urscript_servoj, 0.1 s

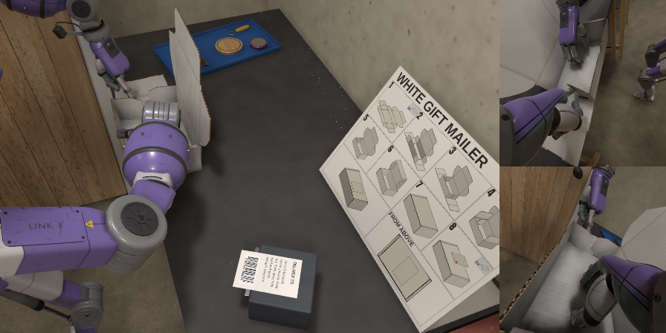R joints 81 -9 -88 75 66 -53 -8, 341 271 837, -7 0 -100, -1 100 0, 51, tips 15 13 124, 21 79 125, 4 79 124, -12 81 122. L joints 105 117 -105 118 90 -59 -35, 213 485 894, -35 24 -90, -75 50 43, 0, tips 27 -84 87, 25 -144 97, 5 -40 64, -10 -38 59. Torso joints 449. Base. Camera 437 -520 1615, 11 67 -74, 99 -16 0
servoj([1.4175, -0.1554, -1.5280, 1.3147, 1.1471, -0.9188, -0.1467]) # right
rq_move(120) # right
set_thumb([0.015, 0.013, 0.124]) # right
set_index([0.021, 0.079, 0.125]) # right
set_middle([0.004, 0.079, 0.124]) # right
set_ring([-0.012, 0.081, 0.122]) # right
servoj([1.8382, 2.0354, -1.8278, 2.0563, 1.5625, -1.0212, -0.6024]) # left
rq_move(255) # left
set_thumb([0.027, -0.084, 0.087]) # left
set_index([0.025, -0.144, 0.097]) # left
set_middle([0.005, -0.040, 0.064]) # left
set_ring([-0.010, -0.038, 0.059]) # left
set_torso([0.449])
set_base([0.000, 0.000, 0.0000])

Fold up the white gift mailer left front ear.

servoj([1.3937, -0.1499, -1.5380, 1.2911, 1.1505, -0.8952, -0.1764]) # right
rq_move(121) # right
set_thumb([0.016, 0.015, 0.124]) # right
set_index([0.021, 0.079, 0.126]) # right
set_middle([0.004, 0.080, 0.125]) # right
servoj([1.8461, 2.0856, -1.8743, 2.0971, 1.5947, -0.9343, -0.6614]) # left
set_thumb([0.026, -0.084, 0.087]) # left
set_index([0.030, -0.149, 0.090]) # left
set_middle([0.005, -0.041, 0.064]) # left
set_ring([-0.010, -0.037, 0.059]) # left
set_base([0.000, 0.000, -0.0001])
